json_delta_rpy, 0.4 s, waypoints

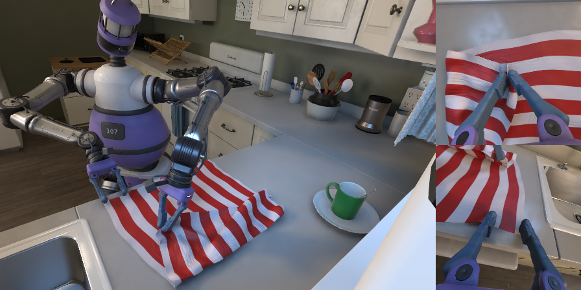R 550 210 934, 60 65 -47, 73 -68 0, 45. L 657 417 957, 38 -20 -90, -46 -89 0, 2. Camera 1100 587 1471, -87 -9 -49, -14 99 7

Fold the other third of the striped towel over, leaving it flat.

{"right": {"position": {"x": 0.7, "y": -0.6, "z": -3.9}, "rotation": {"roll": -0.4, "pitch": 0.3, "yaw": -0.1}}, "left": {"position": {"x": 25.9, "y": -24.9, "z": -1.7}, "rotation": {"roll": -1.4, "pitch": -3.0, "yaw": 11.4}, "grip": 0.00}}
